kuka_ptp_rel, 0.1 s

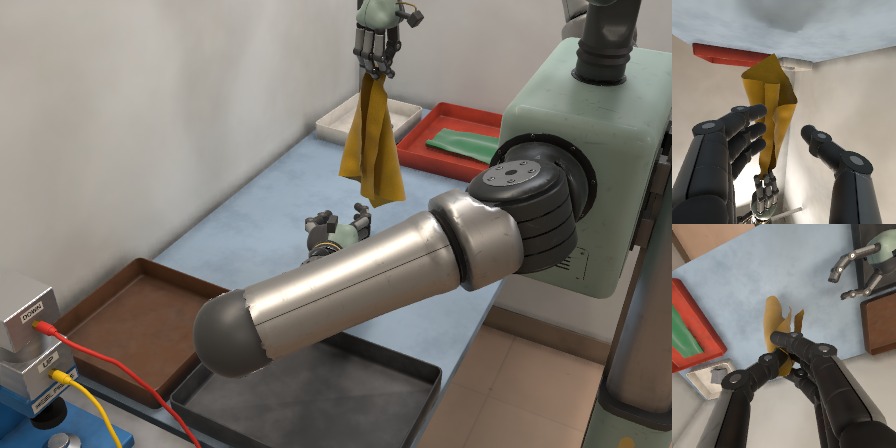R joints 150 35 -130 108 -77 44 77, 477 -233 426, 0 0 -100, 28 96 0, 0, tips 0 -4 145, 23 -5 144, 0 10 150, -23 0 145. L joints 70 46 -119 117 25 1 -32, 464 -58 188, 33 -93 -14, 94 33 1, 40, tips 0 29 145, 23 -28 147, 0 -28 147, -23 -28 147. Torso joints 775. Base. Camera -63 920 933, 40 -72 -56, -88 -48 0

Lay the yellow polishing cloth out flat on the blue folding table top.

R: PTP_REL {A1 -0.42, A2 -0.01, A3 0.40, A4 -0.34, A5 -0.44, A6 -0.16, A7 3.10}
L: PTP_REL {A1 -0.32, A2 -0.17, A3 0.15, A4 0.19, A5 0.38, A6 -0.79, A7 -0.20}
L: GRIP(39.9)
